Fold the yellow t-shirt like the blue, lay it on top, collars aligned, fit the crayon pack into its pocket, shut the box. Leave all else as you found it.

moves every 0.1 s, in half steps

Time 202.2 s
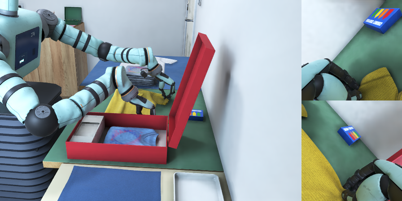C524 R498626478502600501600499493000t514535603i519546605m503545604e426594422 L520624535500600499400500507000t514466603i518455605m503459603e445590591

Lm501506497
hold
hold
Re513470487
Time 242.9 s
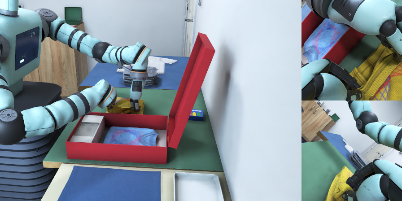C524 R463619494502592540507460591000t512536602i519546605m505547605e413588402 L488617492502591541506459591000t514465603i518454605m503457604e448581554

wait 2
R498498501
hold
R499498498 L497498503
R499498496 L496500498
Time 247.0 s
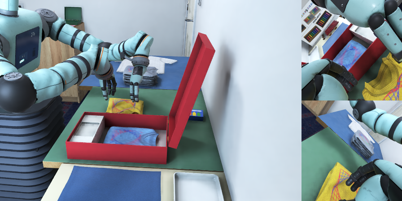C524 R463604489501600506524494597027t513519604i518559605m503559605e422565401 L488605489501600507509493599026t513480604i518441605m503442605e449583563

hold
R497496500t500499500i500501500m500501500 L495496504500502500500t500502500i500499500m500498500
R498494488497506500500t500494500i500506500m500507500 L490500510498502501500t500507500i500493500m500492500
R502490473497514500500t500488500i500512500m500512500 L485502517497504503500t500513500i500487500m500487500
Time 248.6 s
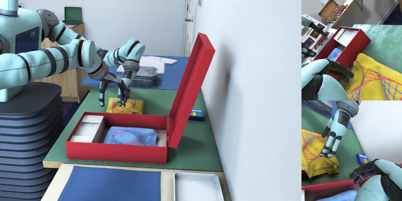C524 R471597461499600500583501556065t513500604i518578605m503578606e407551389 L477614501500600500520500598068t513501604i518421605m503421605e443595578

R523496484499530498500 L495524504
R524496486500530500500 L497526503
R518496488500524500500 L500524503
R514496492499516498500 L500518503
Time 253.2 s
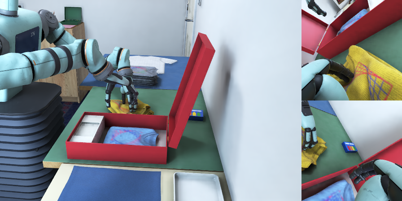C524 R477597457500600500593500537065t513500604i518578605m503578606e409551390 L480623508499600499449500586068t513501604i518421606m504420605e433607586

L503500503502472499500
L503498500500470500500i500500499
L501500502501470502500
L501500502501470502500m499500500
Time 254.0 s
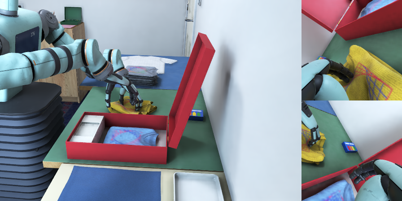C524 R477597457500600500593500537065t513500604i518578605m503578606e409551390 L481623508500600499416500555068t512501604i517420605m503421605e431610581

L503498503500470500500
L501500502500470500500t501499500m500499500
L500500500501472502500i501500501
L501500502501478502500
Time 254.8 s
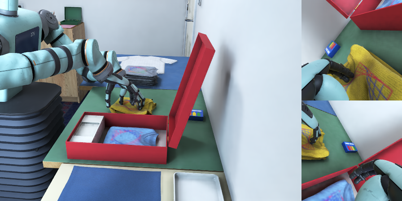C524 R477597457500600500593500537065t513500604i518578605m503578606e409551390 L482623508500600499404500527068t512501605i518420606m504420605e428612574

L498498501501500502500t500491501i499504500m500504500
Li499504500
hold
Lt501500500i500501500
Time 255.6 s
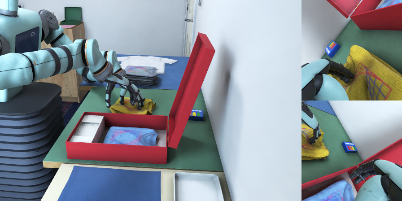C524 R477597457500600500593500537065t513500604i518578605m503578606e409551390 L482623508500600499404500527061t512496605i517422606m504423605e429612574

Li500501500e541462539
Lt500501500e560436552
Le564420551
Le559412542
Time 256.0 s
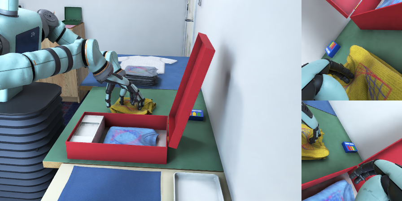C524 R477597457500600500593500537065t513500604i518578605m503578606e409551390 L482623508500600500404501527061t512497605i518423606m504423605e439600584

Le553406531
Le546404522
Le529434510
hold
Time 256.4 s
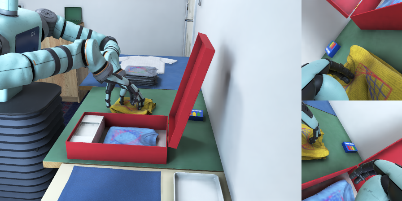C524 R477597457500600500593500537065t513500604i518578605m503578606e409551390 L482623508500600500404500527061t512497605i518423606m504423605e449582589

hold
hold
hold
R502496509501504502500t500502500i500499500 L497486503498500501500t500499500i500501500m500502500
R505498519504508502500t500507501i500496501m500498500 L498470504t501494500i500504500m500503500
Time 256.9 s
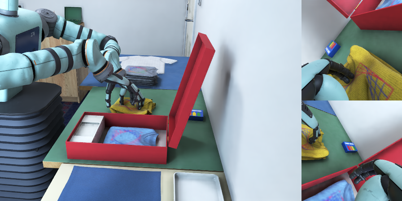C524 R477597458499600500593501536065t513501604i518578605m503578606e410551391 L482622508499600499404500527061t512497605i518423606m504424605e449581589

R508500529505512503500t500502500i500498500 L501456504496502501500t501490500i500507500m500505500
R510502535508516504500t500505500i500497500 L503450503496502501500t500502500i500501500m500499500
R514504540508516501500t500510500i500494500m500497500 L504458505495502504500m500498500
R494494492496496498500t500501500i499500500m500499500 L496510501500500500500
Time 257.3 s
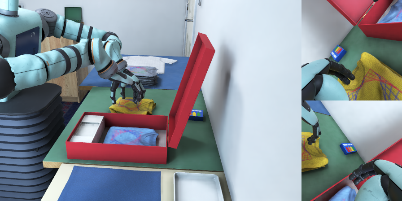C524 R480598465497600506597501525055t513507605i518573606m503575606e416554395 L483613509498600496404499528056t513494605i518426606m504425605e450576591

Rt500505500i500497500m500497500
Rt500509499i500494499m500496499
Rt501512499i500491500m500495499
Ri500494500
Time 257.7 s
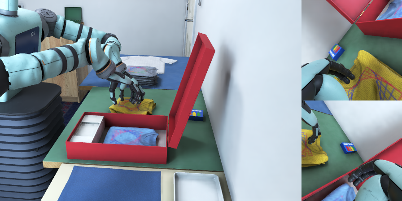C524 R479597462498600503595501530040t513516604i518567605m503571605e413552393 L482616508499600497404500528060t512497605i518425606m504424605e450578590

Rt500490500i500506500m500501500
R498498501t499484501i500511500m500506501
hold
Rt500493500
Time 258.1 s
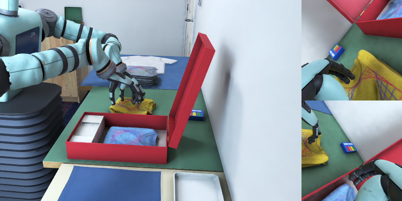C524 R479598462498600503595501530057t513506605i518575606m503575605e413552393 L482617508499600497404500528060t512497605i518425606m504424605e450578590

R498496504
R503498513503502500500 L501490504
R509500524506508501500 L505484509497502500500
R514504537507512502500 L506480513496504501500
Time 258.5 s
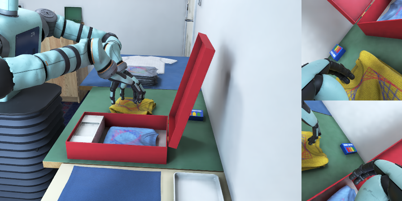C524 R480598464497600505596501527060t513504605i518576606m503576606e416553394 L483615509499600496404500529060t512497605i518425606m504424605e450578591

R516506549508514501500 L508478517494504502500
R517510550508516501500 L511478517493504503500
R514512550508518501500 L511480517494504502500
R513514548510518500500 L512484518494504502500
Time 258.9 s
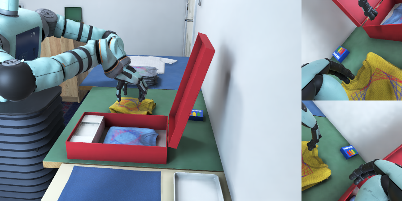C524 R484601477497599513599501514060t513504605i518576606m503576606e426559403 L486611513497600491405500532060t512497605i518425606m504424605e449576597

R515516547510516500500 L513490516494504502500
R513520546508514501500 L518494516491504502500
R512522544507514499500 L521498517491504502500
R511524545504514499500 L524500517491506502500
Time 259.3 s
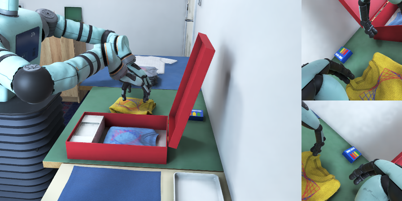C524 R487606486498598519600502504060t513504605i518576606m503576606e431563409 L490610516495599486406500535060t512497605i518425606m504424605e447576601

R509528544504512499500 L527502517491506505500
R506524533503510497500 L524502514493504503500
R502518522502506499500 L516500510494502502500
L507498505497502500500
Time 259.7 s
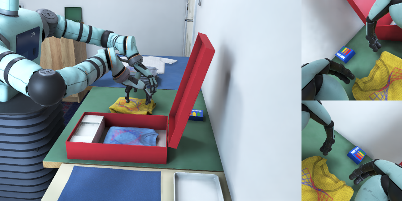C524 R489612493499598521600502496060t513504605i518576606m503576606e435568416 L495611519491598481408499538060t512497605i518425606m504424605e446577603

R497500503
hold
L498498501
hold
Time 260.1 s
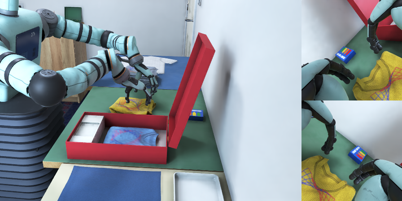C524 R489612494499598521600501496060t513504605i518576606m503576606e435568417 L495611519492598481408500539060t512497605i518425606m504424605e446577604

R497502500 L497502500
R496508501 L496508498
R494516502500502500500 L494514499
R494520502 L494520499
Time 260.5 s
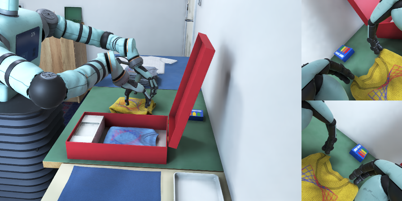C524 R488615494499598521600502495060t513504605i518576606m503576606e435570417 L495614519492598481408500539060t512497605i518425606m504424605e445579604

R493520501 L493522498
R493520501 L493520498
R494520499 L492520496
R493520498 L493518495
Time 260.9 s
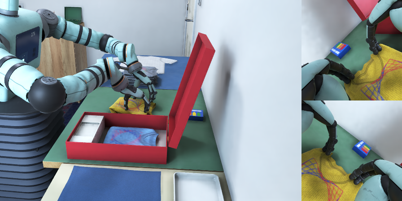C524 R487621494500598521600501495060t513504605i518576606m503576606e433574417 L494620518492598481408500539060t512497605i518425606m504424605e444583603

R494518499 L493516498
R494512499 L494510499
L496504501
L497500500
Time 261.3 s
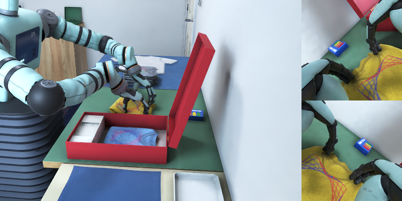C524 R487623494500598521600501495060t513504605i518576606m503576606e433575417 L493622518492598481408500539060t512497605i518425606m504424605e443584603

R498498501m500499500
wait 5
Rm501499499 L499498498t501500499
hold
hold
Rm500499500 L497496500
Rt500499500
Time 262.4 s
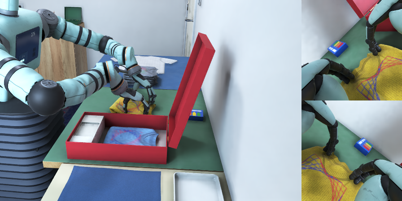C524 R487623494500598521600501495060t513504605i518576606m504575605e433575417 L493622517492598481408500539060t513497604i518425606m504424605e443584603

R497500500 L497498500t500500501
L497502500
R498502501 L497504500
R498502501 L497504500
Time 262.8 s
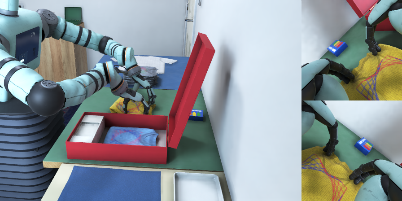C524 R487624494500598521600501495060t513503605i518576606m504575605e433575417 L493623517492598481408500539059t513497605i518425606m504424605e443584602

R498502501t499499499m499500501 L496504498t500501500
hold
R498502501
L499504498
R497504500
Lm499501501
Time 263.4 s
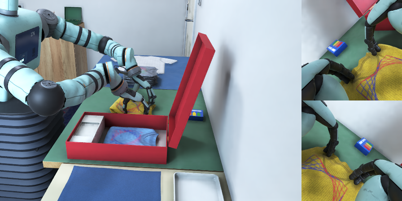C524 R487624494500598521600501495061t512502604i518576606m503576605e433576417 L493623517492598481408500539060t512497605i518425606m504424605e443585602

Rt500501501
Rm500500501
L497504500500498503500
R498504501t501500500m501500501 Lt501501500
L497504500500500500500m500501500
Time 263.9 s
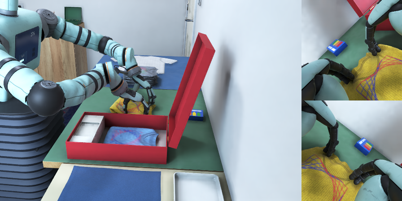C524 R487624494500598521600501495060t513503605i518576606m503575605e433576417 L493623517491598481407499538060t512497605i518425606m503424605e443584602

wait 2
Rm500500501
hold
R498504501500500500500t500505500i500496500m500495500 Lt501496500i500503500m500505500
R496504501500502497500
Rt500505500i500496500m500495500 Lt500495500i500503500
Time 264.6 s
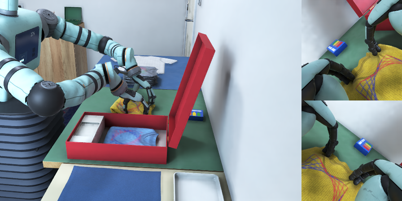C524 R487624494502598521600499494056t513505604i518573606m504574605e433576417 L493623517492598481408500538057t513496604i518427606m503426605e443585602

Rt500505500i500496500m500495500 Lt500495500i500504500m500505500
Rt500505500i500496500 Lt500495500m500505500
Rt500512500i500494500 Lt500495500i500503500
Rt501524497i500486498m500492499 L499504498t501493500i500503500m500502500
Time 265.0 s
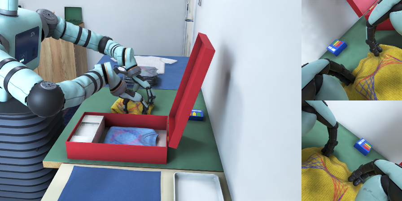C524 R487624494502598521600499494049t513509604i518569606m504571605e433576417 L493623517492598481408500538052t512494604i517431606m503429605e443585602

Rt502531493i500481496m500488498 Lt501480498i500510498m500506499
Rt501522494i500485497m500488498 Lt502469495i500518497m500510499
R500502500t500508498i500493499m500491500 Lt502473494m500511499
Rt499498502i500498501 Lt500486497i500509499m500509500
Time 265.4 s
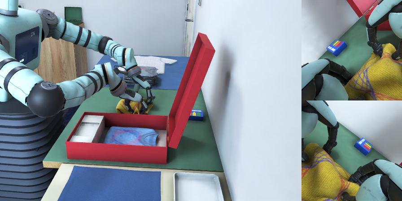C524 R487624494502598521600499494015t514531601i518555604m504560604e433576417 L493623517492598481408500538018t514471602i518444604m503437604e443585602

Rt499496502i500499501 Lt499496500m500508500
R497502500t499496502m500497501 L497504500m500507500
hold
R497504500t499498501i500500501 Lt499499500i500503500
Rt500498500 Lt499501501i500501501m500504500
Ri500501500m499497500 Lt499502501
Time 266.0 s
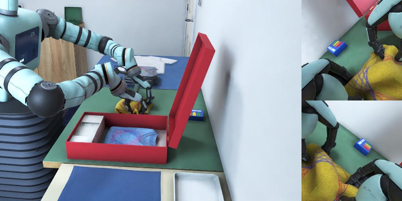C524 R487624494502598521600499494019t513525604i518555605m504559605e433576417 L493623517492598481408500538018t514473603i518445605m503441605e443585602

Rt499498500 Lt499503501i500501500
hold
hold
hold
Lt499502500
Rt500498501 Li500499500
Lm500503500
Lt499502501
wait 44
Rt499501500i500499500 Lt499500500i500502500
Rt500507498i500496499m500496499 Lt500494499i500506499m500505499
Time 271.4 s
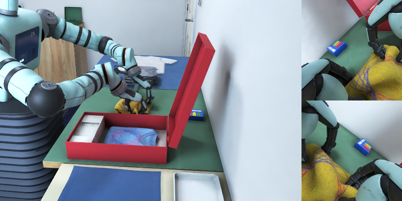C524 R487624494502598521600499494020t513524604i518555605m503558605e433576417 L493623517492598481408500538020t514476604i518445605m503441605e443585602

Rt501514496i500492498m500493499 Lt500487496i500510497m500508498
Rt501516494i500490497m500492498 Lt501484494i500511496m500509497
Lt501484495
Rt500512496i499492498
L498504501
Ri499492497m500495499 Li499509498m500506499
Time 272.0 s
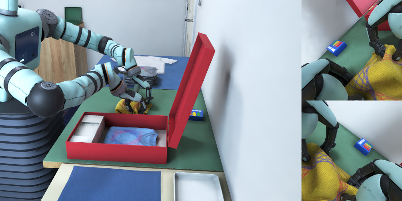C524 R487624494502598521600499494010t514530603i517551604m503554604e433576417 L493623517492598481408500538012t514472603i518449604m503446604e443585602

R499506498t501513496i500491497m500494499 Lt501485495
L498506501i499510497
R497504500 Lm500507498
Rt500514495i499491497m500494499 Lt501484494i499510496
Ri499490497
hold
Rm501493498
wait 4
R499500498 L498500501
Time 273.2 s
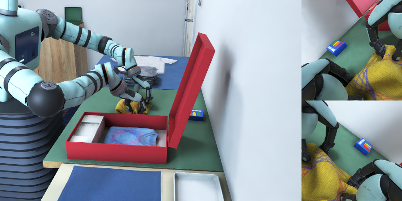C524 R487624494502598521600499494009t514531603i517550604m504553604e433577417 L493623517492598481408500538011t514472604i517449604m503447604e443585602

R499492498t501515494 L498494501
R498484501501498502500i500490496 L498484501
R498474501m500494498 L498474501
R497470500498498501500 L498470501500498500500
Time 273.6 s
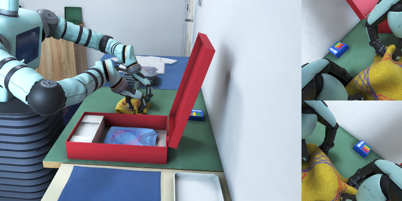C524 R487620494501598522600500495008t514530603i517550604m504552605e433575417 L493619517491598481408499538010t514471603i517449604m503448604e444583602

R497470500i500490497 L498470501i500510497
R500470500 L498472501
R500472500501498502500m500494498 L497472500
R500472500 L497472500i500511496
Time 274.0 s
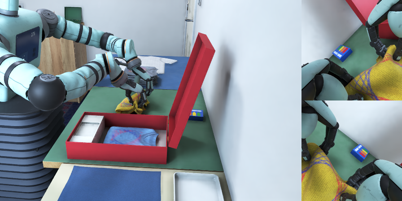C524 R487614494500598521600501497008t514530604i518550605m504551605e434571416 L493614517492598481407500537010t514471603i517450605m503448604e445580603

R500472500t501516494i499489496 L497472500m501506498
R499476498498500501500m500494498 L497476500500498503500
R499482498 L498482501t501484494
L498490501500500500500
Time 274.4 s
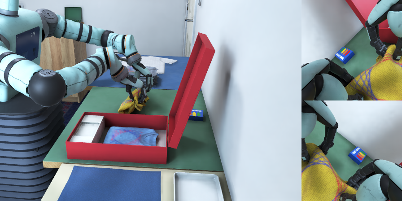C524 R488610494499598521600501497008t514530604i517549605m504551605e435568416 L493609517491598480407498537010t514472603i517450605m504449604e446577603

hold
Rm500494498
hold
hold
Rt501517493
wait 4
R496488498500498500500 L497488500
R496478498 L494478499500498500500
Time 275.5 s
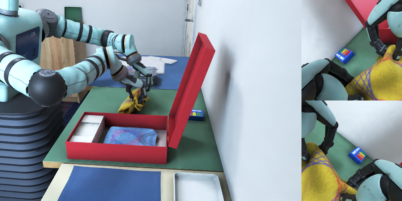C524 R487610494499598521600501497008t514530604i517549605m503551605e435567416 L493609517491598480407499537010t514472603i517450605m504449604e446576603

R494468499500496500500 L490466500500496497500
R492460499500494500500 L487456500500496497500
R490458498 L484456500500496500500
R489460499500496500500 L483458501500496500500
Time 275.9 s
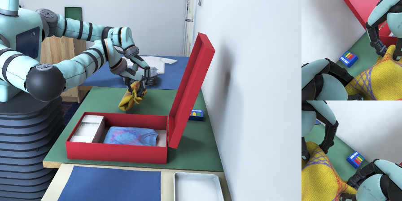C524 R486602493499598521600501500008t514530604i517549605m503551605e435563415 L491601517493598480406500534010t514472603i517450605m504449605e447572603

R488462502500494500500 L483462504500496500500
R486464501500494500500 L481464502500494500500
R481464502500494500500 L477466500500494500500
R478464502500494500500 L476466502500496500500
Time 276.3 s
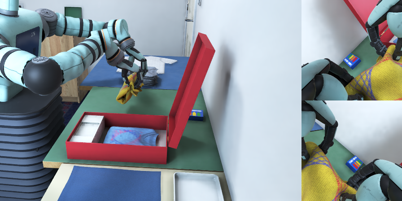C524 R483595494498598521600501505008t514530604i517549605m503551605e434558413 L487593517494598480405500530010t513471603i517450605m504449605e448567604

R478464502500494500500 L471464503501494502500
R475464504500494500500 L468464502501494502500
R474468503501496502500 L467468503500496500500
R471470503501494502500 L467470503500494500500
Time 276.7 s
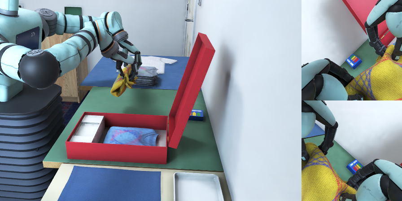C524 R478587494497598521600501509008t515530604i517549605m503551605e433553412 L481586518494598480403500526010t513471603i517450605m504449605e449561605

R476476502 L471476503
R480482501500498500500 L479482499500498500500
R488490502500498500500 L489490499500498500500
hold
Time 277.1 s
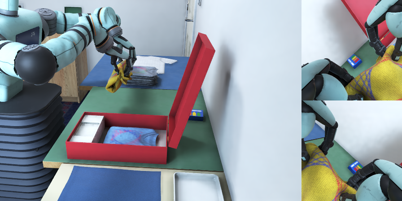C524 R474584494497598521599501511008t515530604i517549605m503551605e432551410 L476583518495598479403500523010t513471603i517450605m504449605e449557605

hold
Ri500489496
L496496501
hold
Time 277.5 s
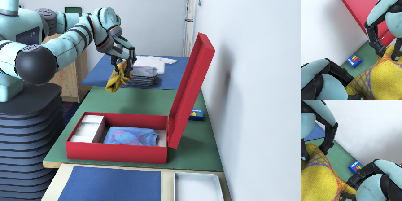C524 R475584494496598521599501511008t515530604i518549605m503551605e432551410 L476583518495598479403500523010t513471603i517450605m504449605e449557605

R497496500m500494497
hold
B501496500
B503487500
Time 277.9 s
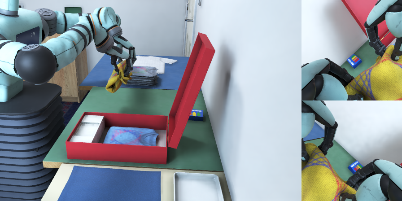C524 R475584494496598521599501511007t515530604i518549605m503550605e433551410 L476583518495598479403500523010t513471603i517450605m504449605e449557604

B506475500
B509463500
B511453500
B513446500
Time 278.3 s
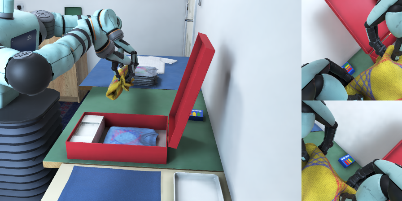C524 R478584471496598521599501511007t515530604i518549605m503550605e436551387 L480583495495598479403500523010t513471603i517450605m504449605e453557582

B514442500
B514441500
B514443500
B513448500
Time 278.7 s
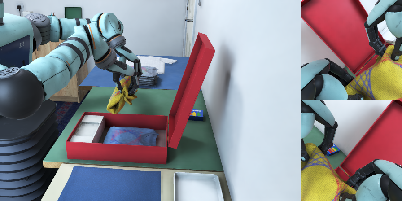C524 R482584448496598522599501511007t515530604i518549605m503550605e440551368 L484583472495598480403500523010t513471603i517450605m504449605e456557563

B511455500
B508464500
B505476500
B503489500
